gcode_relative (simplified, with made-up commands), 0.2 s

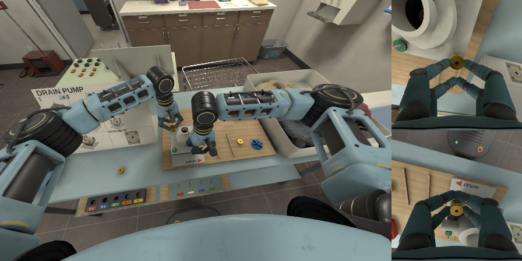R 364 -69 119, 0 0 -100, -24 97 0, 0, tips 19 -7 126, 19 3 124, -19 17 130, -19 -18 131. L 506 43 119, 0 0 -100, -23 97 0, 19, tips 18 18 130, 19 -18 131, -19 -5 126, -19 5 126. Base. Head -9 54. Camera 128 -11 583, 57 -9 -82, -15 -99 0

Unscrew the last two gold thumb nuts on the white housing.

T1 G91 G1 X4.8 Y-6.1 Z0.0 A0.1 B0.1 C25.5 S0.0
T1 M100 (index) 0.0 0.2 1.2
T2 G91 G1 X-6.1 Y7.0 Z-0.3 A0.1 B0.1 C25.6 S4.7
